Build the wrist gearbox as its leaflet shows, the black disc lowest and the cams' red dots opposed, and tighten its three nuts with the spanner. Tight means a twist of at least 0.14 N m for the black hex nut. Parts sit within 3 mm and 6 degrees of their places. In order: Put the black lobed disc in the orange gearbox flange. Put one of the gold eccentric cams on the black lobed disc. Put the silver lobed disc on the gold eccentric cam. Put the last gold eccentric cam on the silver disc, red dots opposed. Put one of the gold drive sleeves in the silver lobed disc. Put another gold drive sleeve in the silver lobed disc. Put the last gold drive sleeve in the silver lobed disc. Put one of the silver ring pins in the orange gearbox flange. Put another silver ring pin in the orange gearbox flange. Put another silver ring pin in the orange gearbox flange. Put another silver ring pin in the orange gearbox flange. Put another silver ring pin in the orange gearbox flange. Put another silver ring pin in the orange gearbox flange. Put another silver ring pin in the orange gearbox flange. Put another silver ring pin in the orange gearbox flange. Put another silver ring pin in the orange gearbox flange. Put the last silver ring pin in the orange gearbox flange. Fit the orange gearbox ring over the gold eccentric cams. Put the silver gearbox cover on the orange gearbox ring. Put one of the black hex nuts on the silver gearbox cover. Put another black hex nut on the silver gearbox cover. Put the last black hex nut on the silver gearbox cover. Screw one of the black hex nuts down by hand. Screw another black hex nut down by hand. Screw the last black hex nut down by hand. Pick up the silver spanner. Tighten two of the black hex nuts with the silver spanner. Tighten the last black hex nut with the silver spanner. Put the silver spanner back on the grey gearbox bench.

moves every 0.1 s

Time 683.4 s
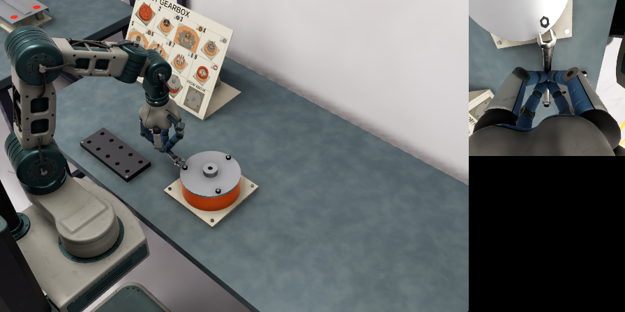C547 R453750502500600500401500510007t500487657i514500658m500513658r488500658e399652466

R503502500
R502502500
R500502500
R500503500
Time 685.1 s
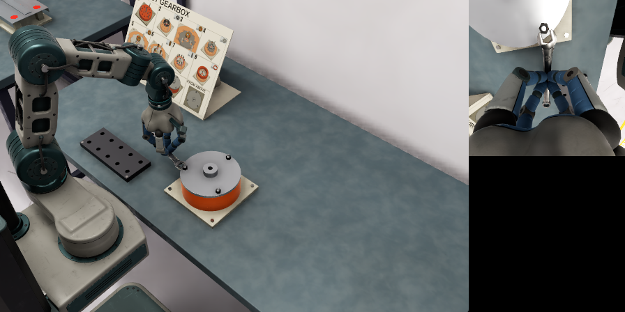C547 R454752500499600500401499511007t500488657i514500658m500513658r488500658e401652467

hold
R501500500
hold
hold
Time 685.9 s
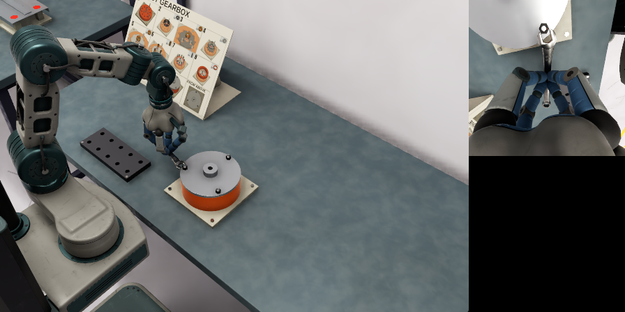C547 R455752501499600500401500517007t500487657i514500658m500513658r488500658e401652468

R508500505500509500500
R508499504500509500500
R508499504501509499500
R507499503501508499500
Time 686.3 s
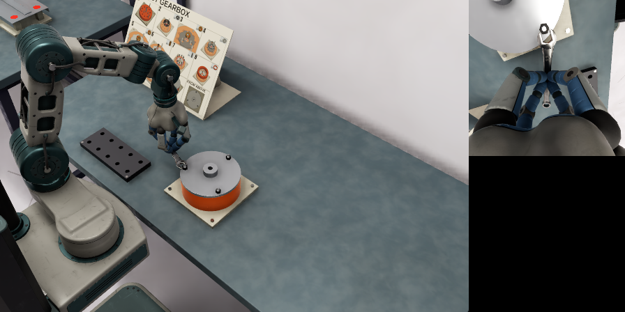C547 R458752503500600500405500531007t500487657i514500658m500513658r488500658e403653469

R507499503500508500500
R507500503500508500500
R505500501
hold
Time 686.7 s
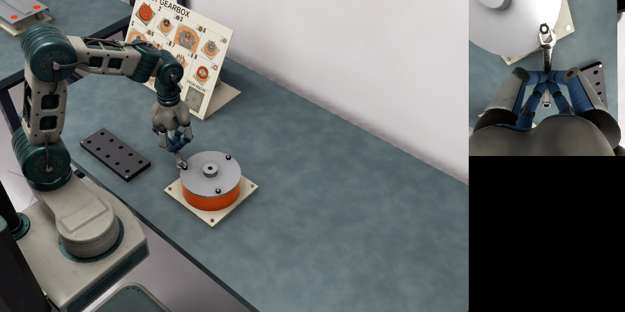C547 R459752503499600500408499539007t500487657i514500658m500513658r488500658e405653470

hold
R503499500500501500500
R505499501500504500500
R507500501500507499500
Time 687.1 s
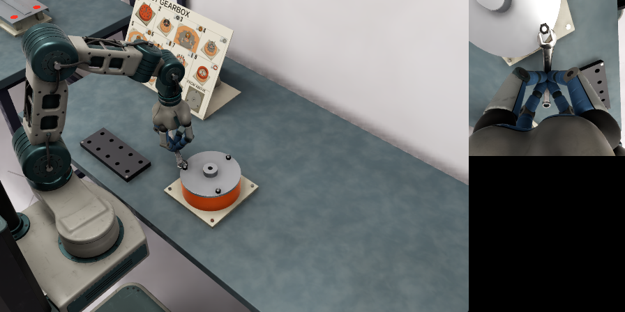C547 R460752504499600500409499542007t500487657i514500658m500513658r488500658e406653471

R508500502500509499500
R508499501500509500500
R509500501500509500500
R509500501500509500500
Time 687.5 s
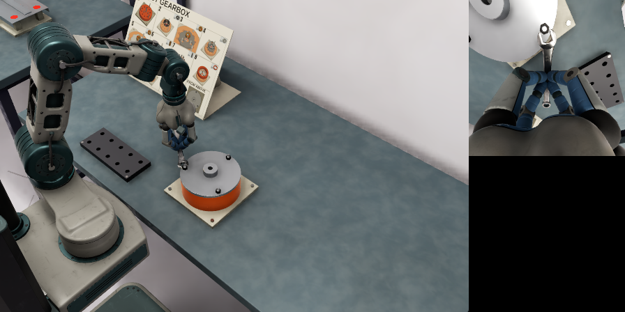C547 R463752505499600500417499556007t500487657i514500658m500513658r488500658e408654472

R509499500500509499500
R507500500500507499500
R505500499500504500500
hold
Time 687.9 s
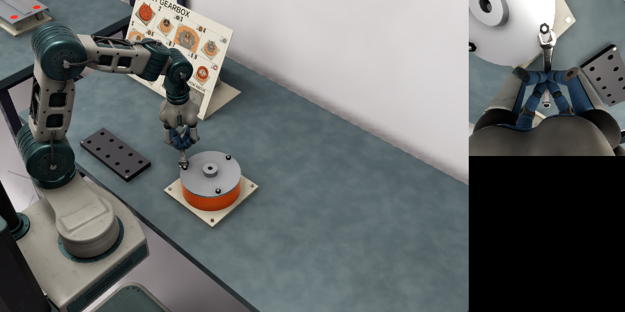C547 R465752505500600500422499563007t500487657i514500658m500513658r488500658e410654473

hold
hold
R503499499500502499500
R506499499500506499500
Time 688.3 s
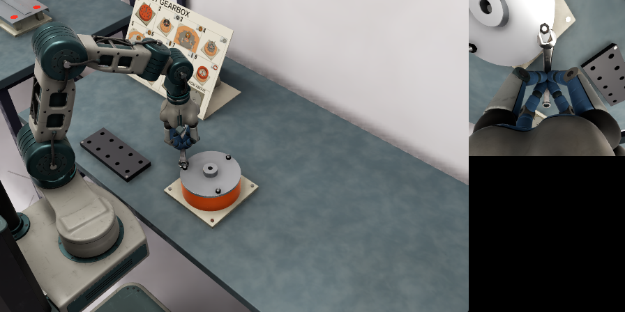C547 R466752505500600500423499564007t500487657i514500658m500513658r488500658e410654473

R509500499500509500500
R509500499500509500500
R509499498500509500500
R509499498500509500500
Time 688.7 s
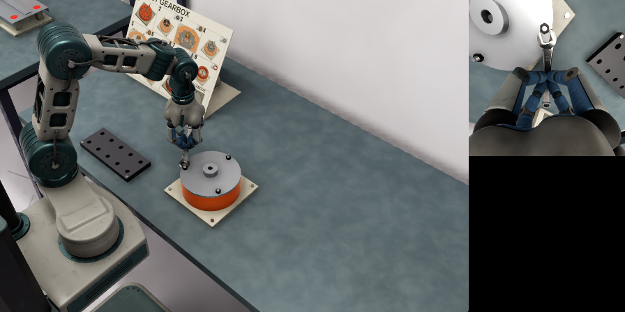C547 R469752505499600501434499575007t500487657i514500658m500513658r488500658e412654474

R509500498499509500500
R508500498499508499500
R506499498500506499500
hold
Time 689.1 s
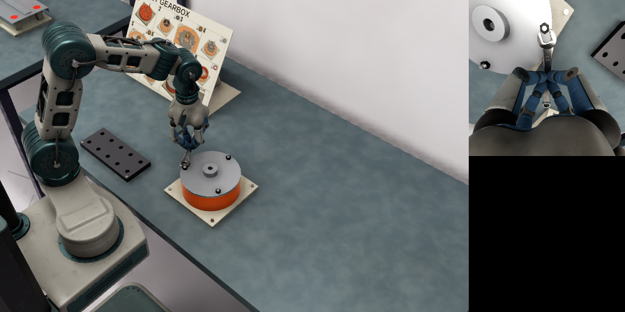C547 R471752505500600501443499582007t500487657i514500658m500513658r488500658e414655475

R502500498
hold
hold
R501500501499499500500
R501499504
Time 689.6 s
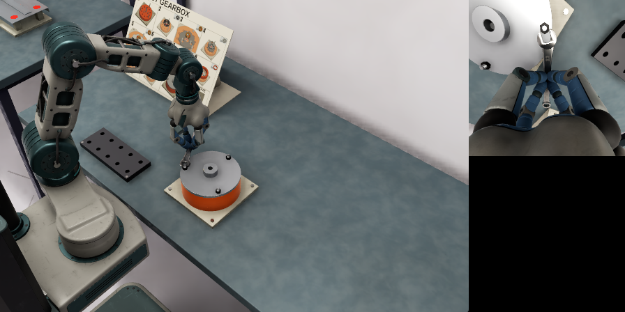C547 R471752505500600500443500582007t500487657i514500658m500513658r488500658e414655475

R500497507
R500493508
R499487505
R498482501500498500500
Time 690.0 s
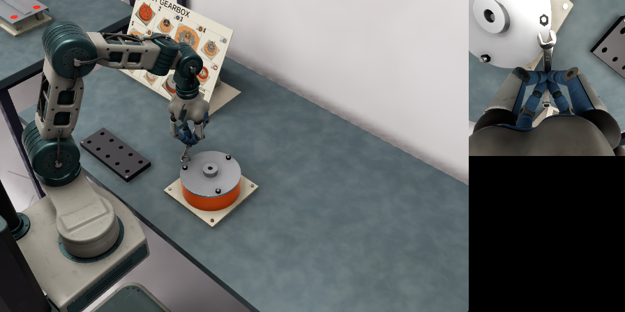C547 R472750508500600500443500582007t500487657i514500658m500513658r488500658e414655476

R494480498500493500500
R490480496500486500500
R483488493500478500500
R477497489500470500500
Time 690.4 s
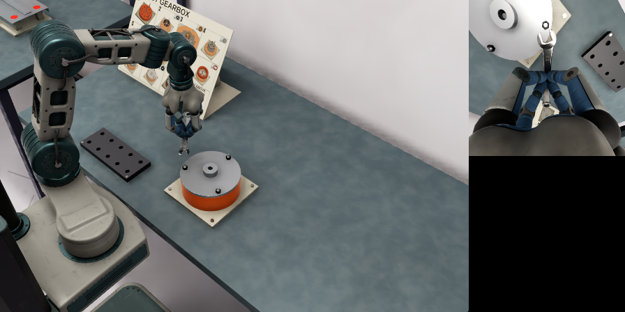C547 R467742507500600500428500569007t500487657i514500658m500513658r488500658e408653473

R473502488499465500500
R471502488499463500500
R472501487500463501500
R474502488500466501500
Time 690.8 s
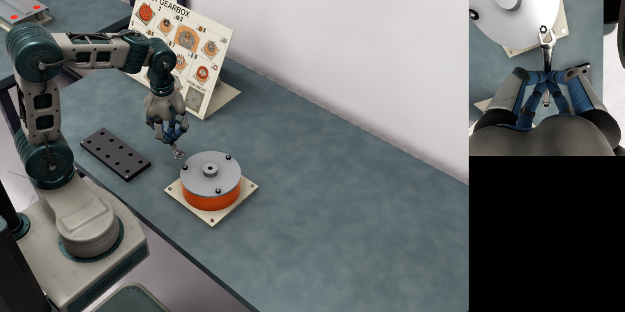C547 R455743501500600500403500523007t500487657i514500658m500513658r488500658e398651467

R480508491499474500500
R487514494499482500500
R493517496500490500500
R498516498500496500500
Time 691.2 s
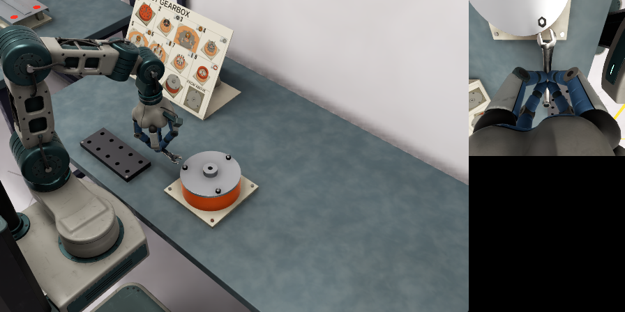C547 R449748498500600500400500494007t500487657i514500658m500513658r488500658e394650464

R499510500
hold
R500500500
hold
hold
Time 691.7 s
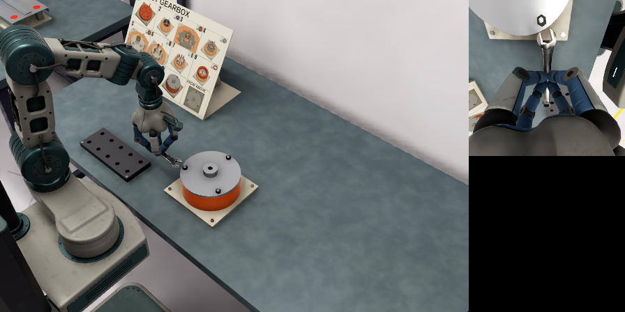C547 R449750498500600499400500493007t500487657i514500658m500513658r488500658e395651465

R500489500
R500479501500501500500
R503478504500506500500
R508483508500512501500
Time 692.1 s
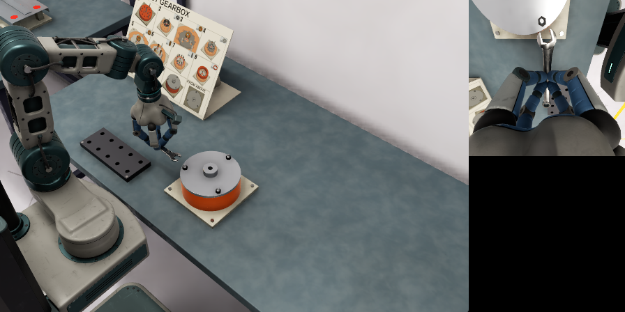C547 R449745499501600500400501495007t500487657i514500658m500513658r488500658e393650464

R509498510500514501500
R507513509500513500500
R504520505500508500500
R502520502
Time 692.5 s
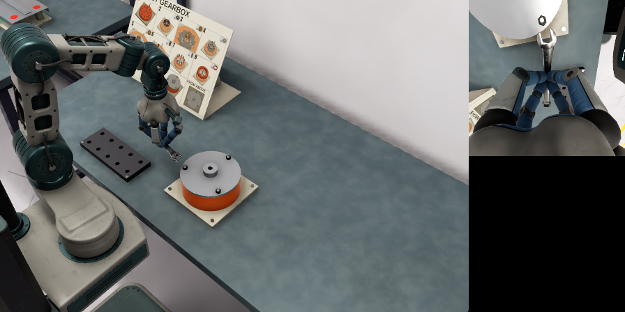C547 R452747502500600499401500514007t500487657i514500658m500513658r488500658e398651467

R500513500
hold
hold
hold
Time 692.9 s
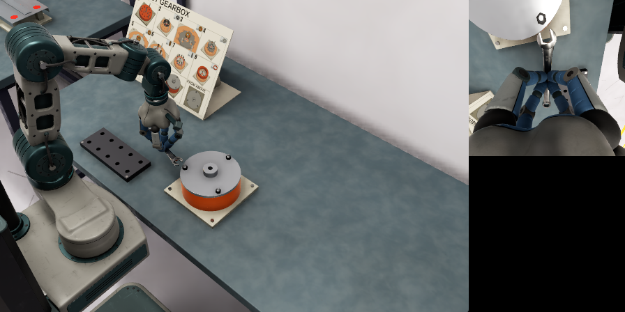C547 R452750502500600499401500514007t500487657i514500658m500513658r488500658e399651468

hold
R502500499
R504500498500499500500
R505500496500498500500
R504500497
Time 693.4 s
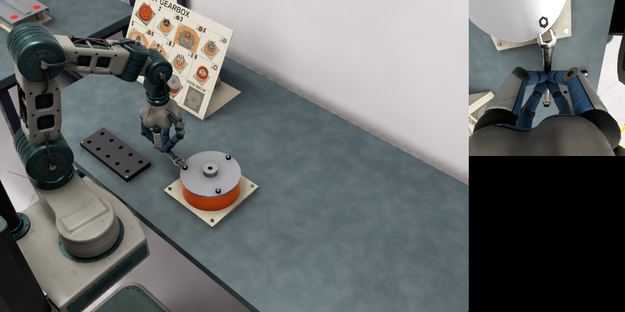C547 R453750502500600499401500513007t500487657i514500658m500513658r488500658e400651468

R502501498
R501502500
R500502500
R500502500
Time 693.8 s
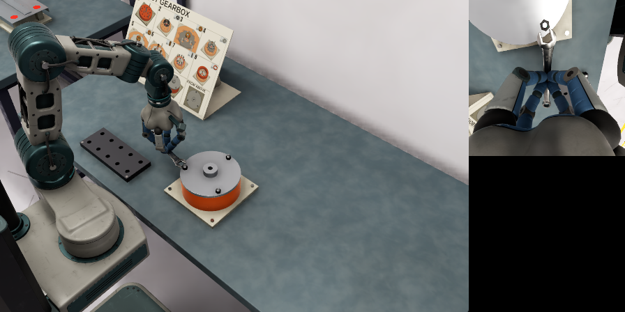C547 R454751501500600499401500512007t500487657i514500658m500513658r488500658e400651468

R500502500
R500503500
hold
R500501500
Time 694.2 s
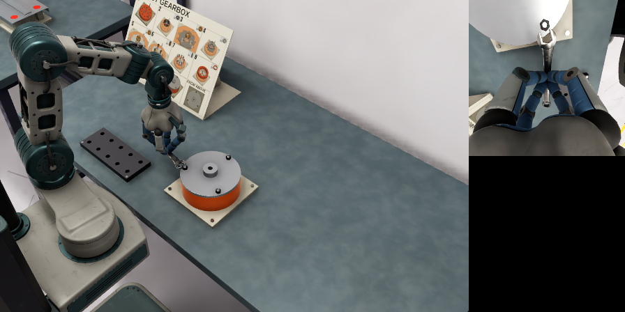C547 R454752501500600499401500512007t500487657i514500658m500513658r488500658e401651469

R500501500
hold
hold
R500500499
R501499498501500500500
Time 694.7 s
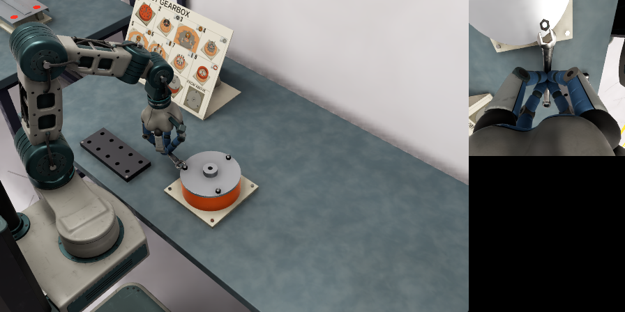C547 R454753501500600499401500512007t500487657i514500658m500513658r488500658e401651469

R502498497
R504498496
R506499496
R506499496
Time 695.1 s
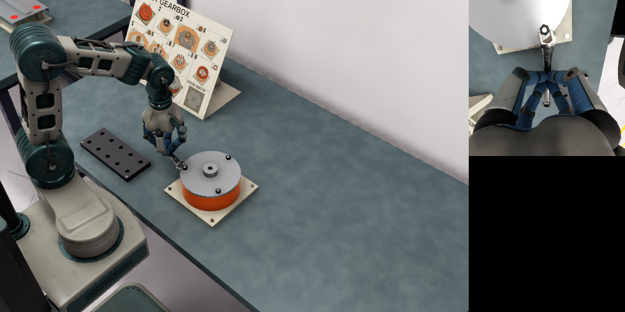C547 R455752500500600500401500513007t500487657i514500658m500513658r488500658e401651468

R505500497e502503498
R505500497
hold
R502500499
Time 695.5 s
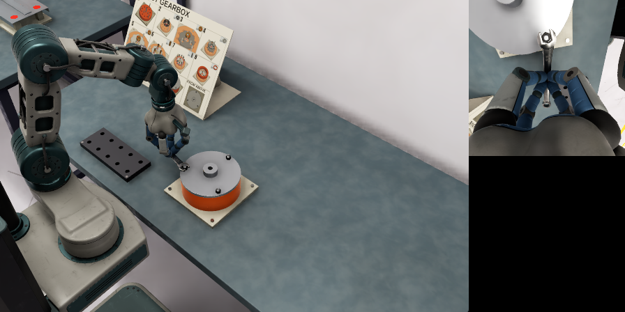C547 R457752499500600500401500513007t500487657i514500658m500513658r488500658e402652468

hold
hold
R505500503500507500500
R509499505500515500500
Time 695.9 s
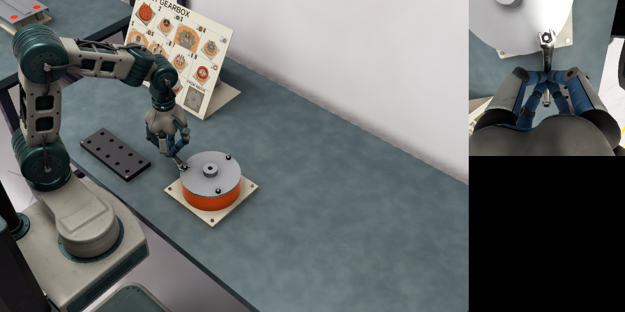C547 R457752499500600500401500517007t500487657i514500658m500513658r488500658e402652468

R512500506500519500500
R513500506500520500500
R513500505500520499500
R513500504500520499500
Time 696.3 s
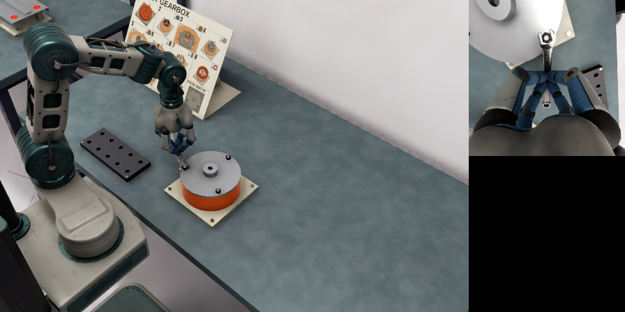C547 R461752501499600500409500541007t500487657i514500658m500513658r488500658e407653471

R513500503500520499500
R513500502500519500500
R513499501500519500500
R514499500501520499500
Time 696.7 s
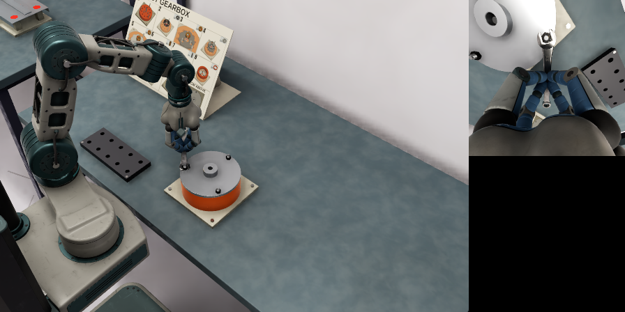C547 R467752503499600500426500568007t500487657i514500658m500513658r488500658e411654473

R514500499500520499500
R513499499500518500500
R509499499500512500500
R504499499
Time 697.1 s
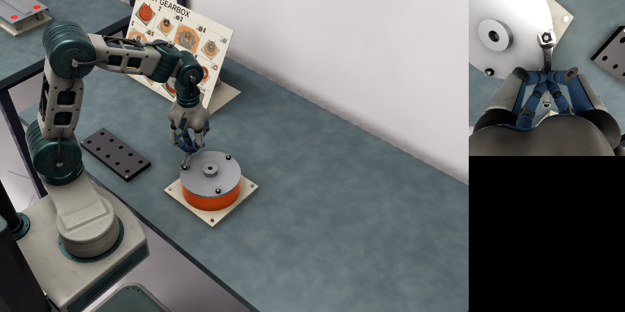C547 R472752502499600500445500584007t500487657i514500658m500513658r488500658e415654475

hold
hold
R503499499500504499500
R506499498500509499500
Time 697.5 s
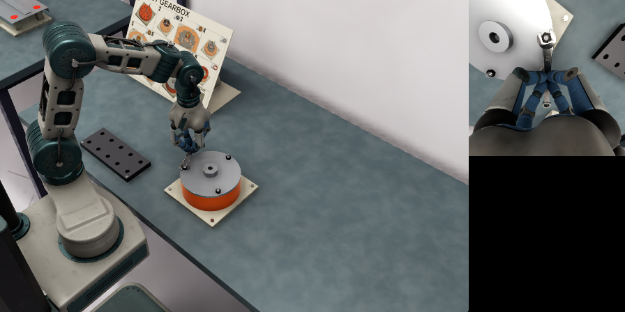C547 R472752502500600500447500585007t500487657i514500658m500513658r488500658e415654475

R509500498500512500500
R508500497500512500500
R505499498
R503499499500503499500
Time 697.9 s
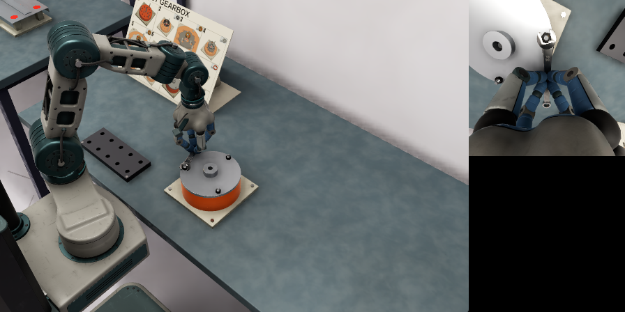C547 R475752501499600500460499592007t500487657i514500658m500513658r488500658e417654475

hold
hold
hold
R500500500499498499500
R498500502499496499500
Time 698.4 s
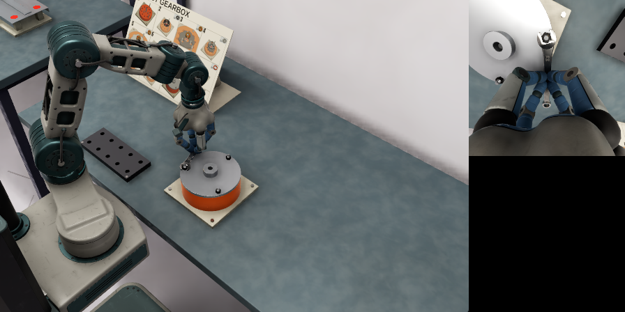C547 R475752501500600500460500592007t500487657i514500658m500513658r488500658e417654475

R499499507
R500499513500498499500
R501497517
R501493517
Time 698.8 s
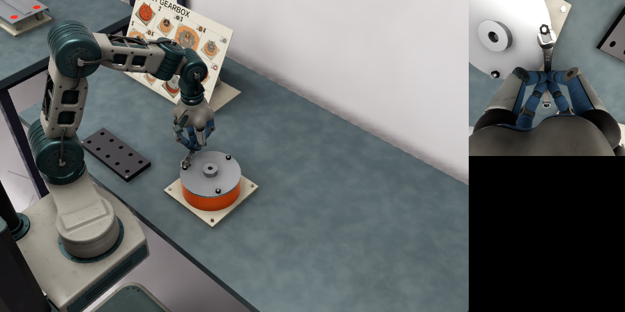C547 R475752504500600499458501591007t500487657i514500658m500513658r488500658e417655477

R501488509
R500483503500499500500
R504479503500496500500
R509479506500492500500
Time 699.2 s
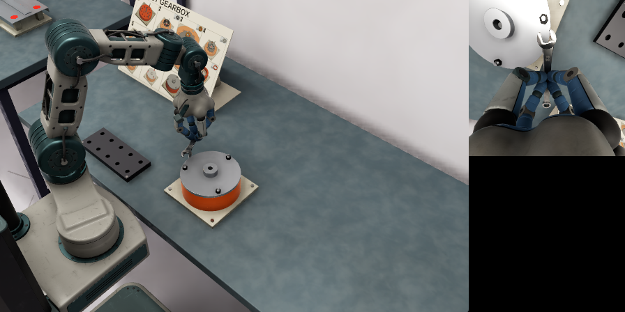C547 R476745508501600499455501589007t500487657i514500658m500513658r488500658e416654477

R518487510500487500500
R525496513500482500500
R530502515500478501500e528511514
R531505516500478500500e528514515
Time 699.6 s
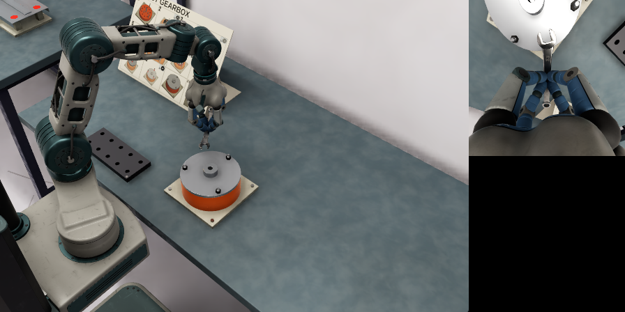C547 R485742513500600499435501576007t500487657i514500658m500513658r488500658e424656481

R524511513500482500500
R516516509501487500500
R509517505501493499500
R503515501
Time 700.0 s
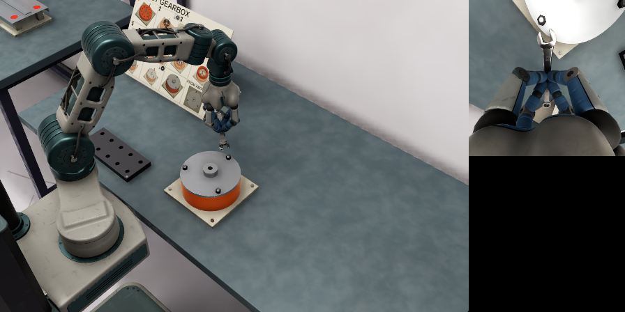C547 R493748518500600500421501561007t500487657i514500658m500513658r488500658e432661485

R500510500
hold
hold
hold
hold
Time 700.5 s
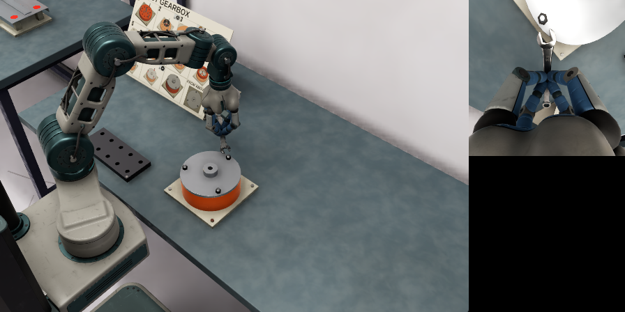C547 R493750518501600500421501561007t500487657i514500658m500513658r488500658e433661485

hold
R500500499
R500501497500498501500
R500502495500497501500
R501503494
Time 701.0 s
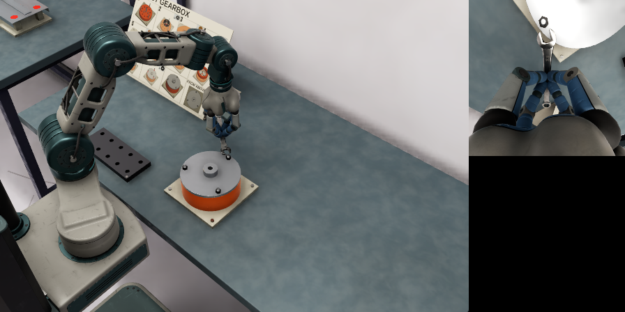C547 R493751516500600500419500559007t500487657i514500658m500513658r488500658e433661485

R501503495500499500500
R502502495
R502501494
R503500494
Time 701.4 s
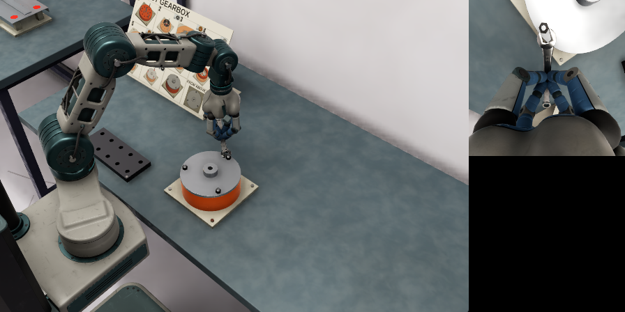C547 R493752515500600500419500558007t500487657i514500658m500513658r488500658e433661484

R504499493
R505500492
R500500499500500500500
R501499500
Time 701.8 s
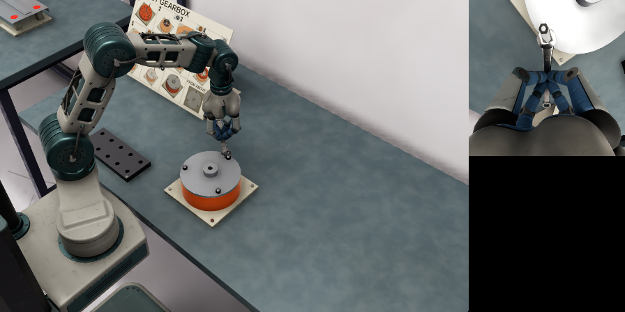C547 R493752514500600500419500558007t500487657i514500658m500513658r488500658e433661484

hold
R501500499
hold
R501500499
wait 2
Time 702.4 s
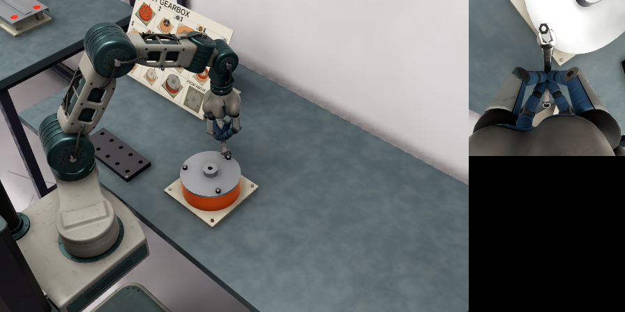C547 R493752515500600500419500558007t500487657i514500658m500513658r488500658e433661484

R503500500499503499500
R506500500499507499500
R508499500500509500500
R508499500500509500500
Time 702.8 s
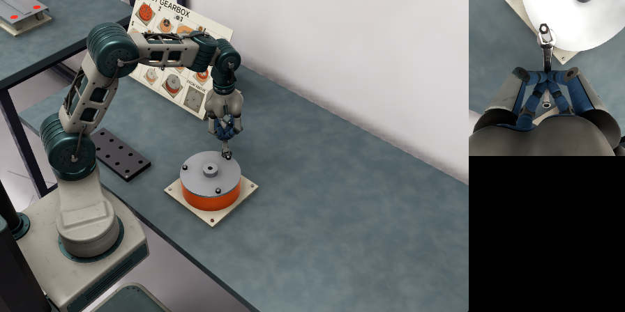C547 R496752515500600499425500566007t500487657i514500658m500513658r488500658e435661485

R508500499500509500500
R508500499500509500500
R508499499500509500500
R508499499500509499500
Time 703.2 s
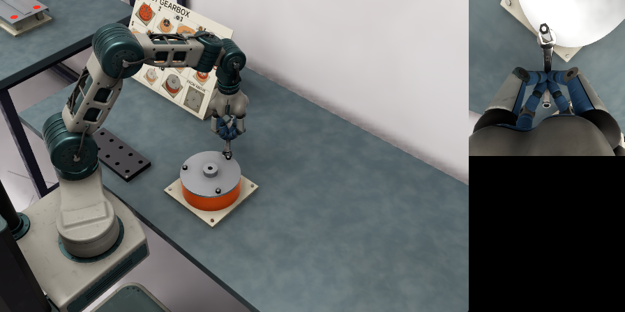C547 R499752515500600499435500576007t500487657i514500658m500513658r488500658e437662486

R506500498500507499500
hold
hold
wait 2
R502499498500501500500
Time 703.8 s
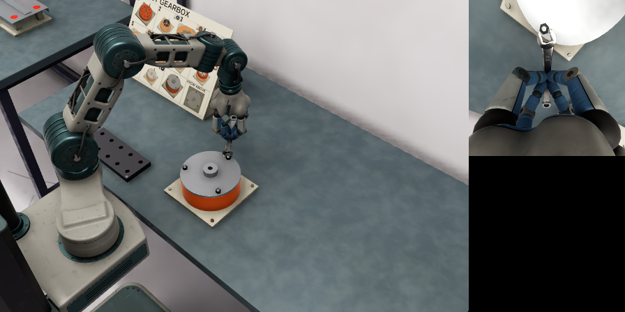C547 R500752515501600499438501579007t500487657i514500658m500513658r488500658e438663486

R504499498500504500500
R506500498500507500500
R508500497500509500500
R508499497500509500500
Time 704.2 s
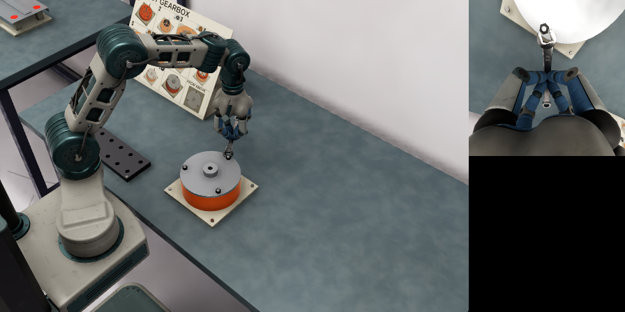C547 R502752515500600500446500584007t500487657i514500658m500513658r488500658e440663486

R508499497500509500500
R507500496500509500500
R508500496500510500500
R506500496499508500500
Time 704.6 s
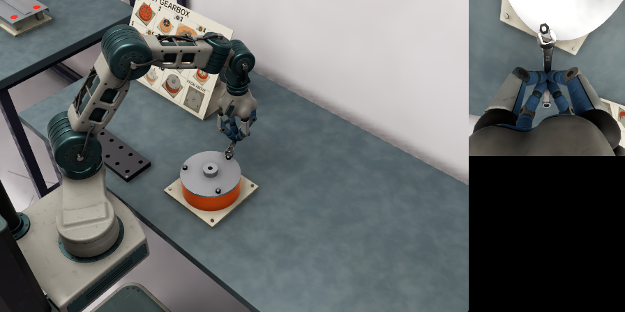C547 R505752514500600500458500591007t500487657i514500658m500513658r488500658e442664486

R503500497499504500500
R501499498500501500500
hold
hold
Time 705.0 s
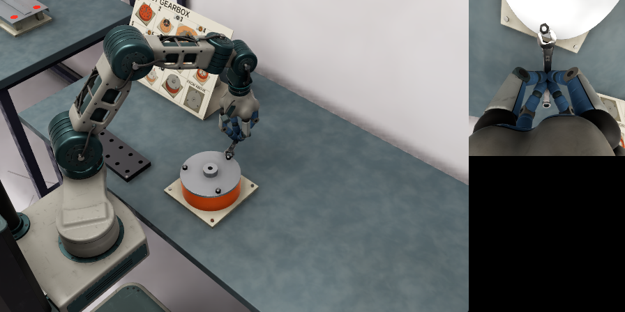C547 R506752514500600500462500593007t500487657i514500658m500513658r488500658e443664486

R500500498
R502500498499502500500
R505500496499506500500
R507500495500509500500
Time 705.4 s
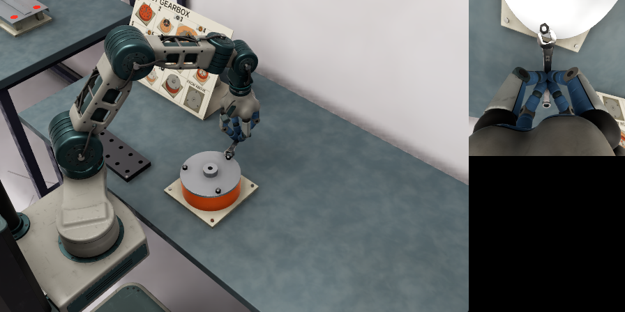C547 R506752513500600499466501594007t500487657i514500658m500513658r488500658e444664486

R506500495500509500500
R506499495500509500500
R506499494500509500500
R506500494500509500500
